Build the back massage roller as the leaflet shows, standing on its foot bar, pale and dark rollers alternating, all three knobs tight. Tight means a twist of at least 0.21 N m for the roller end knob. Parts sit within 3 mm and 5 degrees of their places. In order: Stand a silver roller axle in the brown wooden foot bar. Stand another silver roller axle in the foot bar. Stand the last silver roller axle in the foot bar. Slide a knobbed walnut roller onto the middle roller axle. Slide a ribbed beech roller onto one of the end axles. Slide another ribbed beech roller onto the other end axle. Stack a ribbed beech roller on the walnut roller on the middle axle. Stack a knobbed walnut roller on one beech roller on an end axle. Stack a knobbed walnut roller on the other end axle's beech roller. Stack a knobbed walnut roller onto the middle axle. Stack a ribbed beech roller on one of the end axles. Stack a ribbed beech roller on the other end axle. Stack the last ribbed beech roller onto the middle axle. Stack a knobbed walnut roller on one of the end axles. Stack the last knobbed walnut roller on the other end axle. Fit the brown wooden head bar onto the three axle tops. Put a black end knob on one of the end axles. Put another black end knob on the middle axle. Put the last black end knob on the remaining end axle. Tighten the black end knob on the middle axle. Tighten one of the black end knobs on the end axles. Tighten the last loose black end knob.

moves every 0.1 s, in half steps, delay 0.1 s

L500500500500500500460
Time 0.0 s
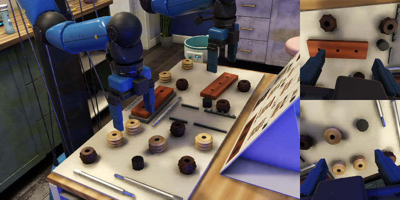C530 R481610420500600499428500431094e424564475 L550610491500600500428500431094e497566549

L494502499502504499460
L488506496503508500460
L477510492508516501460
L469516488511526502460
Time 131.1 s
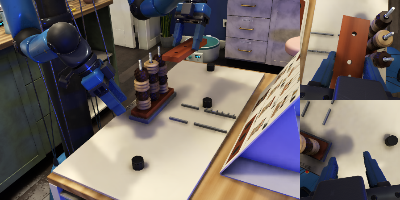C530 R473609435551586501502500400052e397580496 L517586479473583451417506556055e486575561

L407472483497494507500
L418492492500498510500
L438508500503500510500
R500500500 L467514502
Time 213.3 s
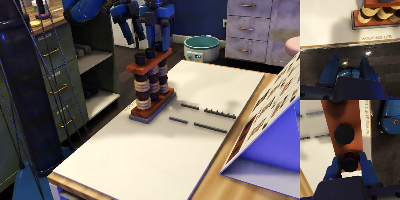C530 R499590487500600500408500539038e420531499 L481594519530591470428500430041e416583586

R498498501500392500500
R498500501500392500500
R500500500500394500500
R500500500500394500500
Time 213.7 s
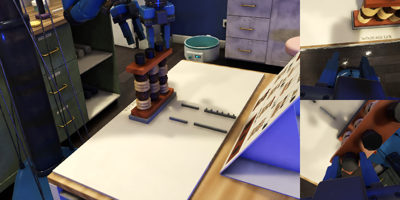C530 R500590487500600500405500468038e420531499 L481594519530591470428500430041e416583586

R500498500500392500500
R500500500500392500500
R500500500500394500500
R500500500500392500500
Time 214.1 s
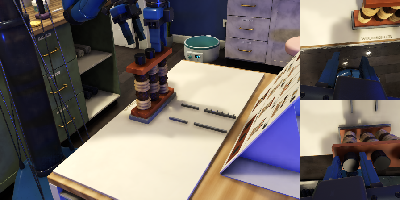C530 R500590488500600500469500405038e421530499 L481594519530591470428500430041e416583586

R498500501500392500500
R498500501500392500500
R500498500500392500500
R500498500500392500500
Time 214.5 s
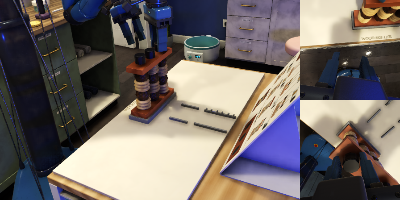C530 R500590488500600500540500408038e421530499 L481594519530591470428500430041e416583586

R499500498500394500500
R499500498500394500500
R500500500500392500500
R500498500500392500500
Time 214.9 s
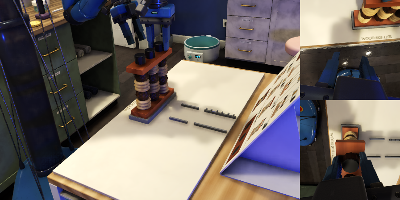C530 R500590488500600501597500477038e421530499 L481594519530591470428500430041e416583586

R500498500500392500500
R500498500502394499500
R498500501502394499489
R500500500500392500500
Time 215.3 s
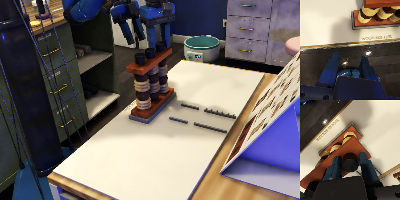C530 R500590488499600501583500556038e421529499 L481594519530591470428500430041e416583586

R500500500500406500500
R500498500499484498500
R500500500499566498500
R500500500500602500500
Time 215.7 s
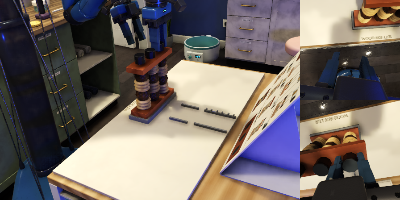C530 R500590488500600500559500581030e421530499 L481594519530591470428500430041e416583586

R500500500500608500497
R500500500500608500497
R501500502500608500497
R500500500500608500500
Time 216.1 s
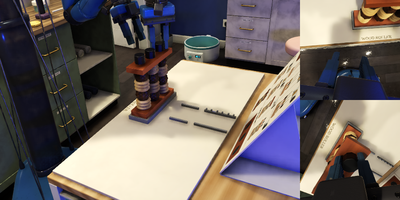C530 R500590488500600500598500522030e421530499 L481594519530591470428500430041e416583586

R500500500500606500500
R500500500499606498500
R500500500499608498500
R500500500500608500500
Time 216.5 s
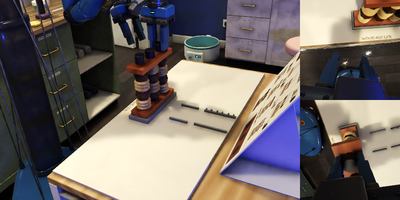C530 R500590488500600500576500435030e421530499 L481594519530591470428500430041e416583586

R499500498500608500500
R497500500500608500500
R498500501500608500500
R500500500500608500500
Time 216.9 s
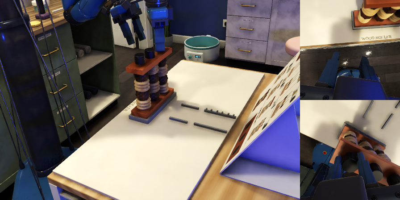C530 R500590488500600500503500400030e421530499 L481594519529591470428500430041e416583586

R500502500498608501500
R500502500498608501500
R500500500500608500500
R500502500500608500500
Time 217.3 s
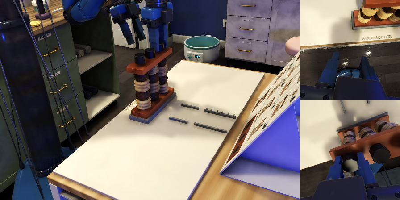C530 R500590487500600500428500430030e421530499 L481594519530591470428500430041e416583586

R500502500500606500500
R500502500500608500500
R500502500498608501500
R500502500498608501500
